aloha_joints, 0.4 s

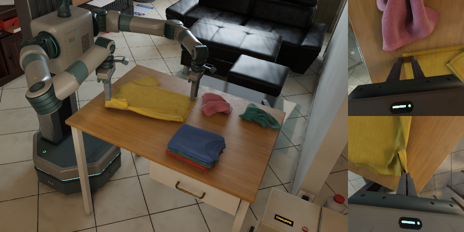R joints 94 43 -74 132 -75 101 -109, 432 -182 866, 0 0 -100, 35 -94 0, 2. L joints 88 26 -84 73 -93 94 -129, 728 170 774, 0 0 -100, 7 -100 0, 32. Torso joints 505. Base. Camera 1188 -1152 1728, -31 72 -62, 89 45 7
[1.541, 0.445, -1.469, 1.270, -1.624, 1.642, -2.250, 0.25, 1.642, 0.758, -1.300, 2.312, -1.317, 1.767, -1.911, 0.02, 0.505, 0.000, 0.000, 0.000]

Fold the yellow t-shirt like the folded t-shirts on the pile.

[1.543, 0.444, -1.470, 1.268, -1.623, 1.646, -2.250, 0.25, 1.581, 0.827, -1.320, 2.332, -1.388, 1.757, -2.105, 0.00, 0.502, 0.000, 0.000, 0.000]
